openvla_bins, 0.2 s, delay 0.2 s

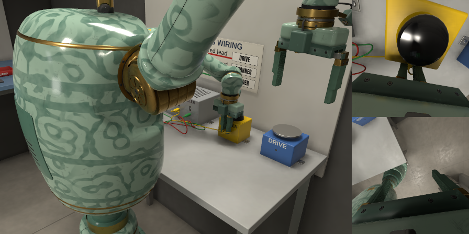R 253 -59 595, -1 91 42, 56 35 -75, 110. L 197 50 1168, -3 92 40, 69 31 -65, 14. Base. Camera 584, 1 -91 -42

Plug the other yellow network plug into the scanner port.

128 128 128 128 128 128 255 127 129 127 128 128 128 0 128 128 128
